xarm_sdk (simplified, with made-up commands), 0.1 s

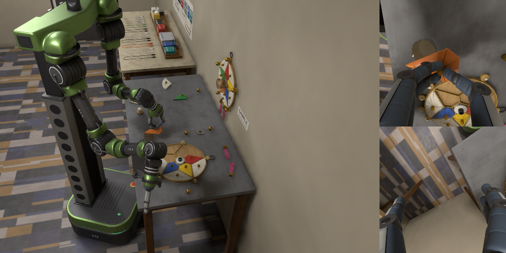R 520 -450 972, 0 0 -100, 0 100 0, 126, tips 0 -75 146, 12 74 147, -12 74 147. L 365 86 910, 0 1 -100, 88 48 0, 0, tips 0 9 144, 12 -8 146, -12 -10 146. Base. Camera 839 -1263 2110, -15 75 -64, 97 23 4
right.set_servo_cartesian([520.2, -450.2, 972.5, 179.9, -0.2, 179.7])
right.set_gripper_position(850)
right.move_thumb(0.0, -74.9, 145.6)
right.move_index(11.5, 73.7, 146.7)
right.move_middle(-11.5, 73.7, 146.7)
left.set_servo_cartesian([365.3, 86.5, 909.6, 179.8, -0.4, 118.4])
left.set_gripper_position(3)
left.move_thumb(0.0, 8.7, 143.9)
left.move_index(11.5, -8.2, 146.1)
left.move_middle(-11.5, -9.6, 145.8)
base.move(0.0, 0.0, 0.0)

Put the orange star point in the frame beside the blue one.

right.set_servo_cartesian([520.3, -450.2, 972.3, 180.0, -0.3, 179.7])
right.move_thumb(0.0, -74.8, 145.6)
right.move_index(11.5, 73.6, 146.8)
right.move_middle(-11.5, 73.6, 146.8)
left.set_servo_cartesian([397.8, 50.1, 910.1, 179.8, 0.2, 107.9])
left.set_gripper_position(0)
left.move_thumb(0.0, -3.8, 137.6)
left.move_index(11.5, 2.7, 141.2)
left.move_middle(-11.5, 1.4, 140.9)
base.move(0.1, 0.1, 0.0)
